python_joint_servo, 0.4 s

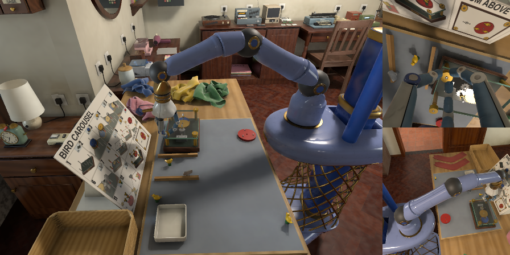R joints -2 53 18 56 -15 73 123, 655 114 98, 0 0 -100, -26 -97 0, 18, tips 0 -17 146, 17 6 146, -10 13 144. Torso joints 515. Base. Camera 556 849 648, 0 -81 -58, -100 2 -3
arm.servo_j([-0.040, 0.924, 0.320, 0.980, -0.261, 1.273, 2.149])
arm.gripper.move(0.018)
arm.move_thumb(0.000, -0.017, 0.146)
arm.move_index(0.017, 0.006, 0.146)
arm.move_middle(-0.010, 0.013, 0.144)
torso.move(0.515)
base.move(0.000, 0.000, 0.000)

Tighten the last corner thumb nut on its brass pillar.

arm.servo_j([-0.047, 0.926, 0.306, 0.970, -0.253, 1.278, 2.200])
arm.gripper.move(0.003)
arm.move_thumb(0.000, 0.004, 0.134)
arm.move_index(-0.013, -0.002, 0.128)
arm.move_middle(0.006, -0.011, 0.129)
